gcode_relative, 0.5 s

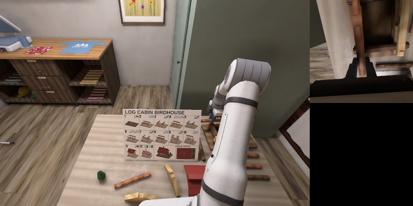R 593 -254 108, 0 1 -100, -100 3 0, 19. Base. Head -4 42. Camera 8 145 793, 75 -5 -66, -6 -100 0

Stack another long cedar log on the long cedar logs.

G91 G1 X-4.3 Y-55.8 Z-2.9 A-0.2 B0.0 C1.1 S10.0
